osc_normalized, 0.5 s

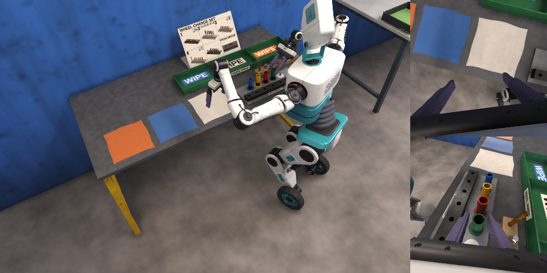R 362 -115 900, 18 69 -70, 97 -25 0, 48. L 414 410 1019, 21 0 -98, 0 -100 0, 128. Base. Camera -493 1416 2264, 47 -46 -76, -76 -64 -8

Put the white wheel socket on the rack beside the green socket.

[-0.023, -0.188, 0.389, -0.095, 0.034, -0.017, 0.18, 0.000, 0.000, 0.000, 0.000, 0.000, 0.000, -1.00, 0.000, 0.000, 0.000]
